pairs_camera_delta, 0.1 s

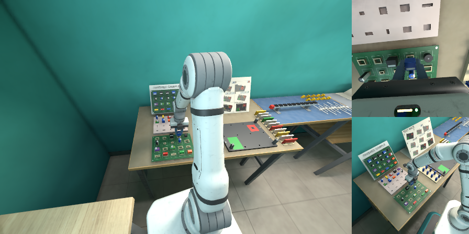R 21 107 795, 0 75 66, 99 -7 8, 25. Camera 1470, 0 -75 -67

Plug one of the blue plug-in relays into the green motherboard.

position x=+0 y=+10 z=+9 rotation rx=+0.1 ry=+0.0 rz=+0.0 grip=-25
